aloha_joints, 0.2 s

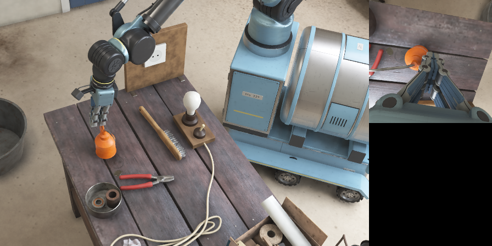R joints -61 41 119 -4 80 21, 680 744 122, 13 11 -99, 65 -76 -1, 0. Camera 178 1655 1271, 16 -65 -75, -95 -30 6
[-1.071, 0.723, 2.079, -0.069, 1.404, 0.374, 0.00]

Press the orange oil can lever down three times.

[-1.073, 0.727, 2.087, -0.073, 1.403, 0.376, 0.00]
